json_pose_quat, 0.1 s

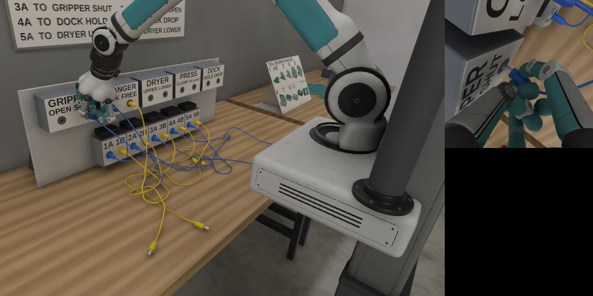R 731 199 230, 40 8 -91, -82 46 -32, 26, tips 0 29 99, 15 -5 147, 16 22 108, -8 1 142, 15 4 119. Base. Camera -81 675 593, 51 -74 -45, -80 -60 9
{"arm": {"position": [0.731, 0.199, 0.230], "rotation": [0.198, -0.512, 0.833, -0.072], "gripper": 0.026, "thumb": [0.000, 0.029, 0.099], "index": [0.015, -0.005, 0.147], "middle": [0.016, 0.022, 0.108], "ring": [-0.008, 0.001, 0.142], "little": [0.015, 0.004, 0.119]}, "base": [0.000, 0.000, 0.000]}

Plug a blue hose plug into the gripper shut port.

{"arm": {"position": [0.731, 0.198, 0.230], "rotation": [0.198, -0.512, 0.833, -0.073], "thumb": [0.000, 0.028, 0.100], "index": [0.001, 0.000, 0.139], "ring": [0.004, -0.003, 0.136], "little": [0.016, 0.006, 0.116]}}
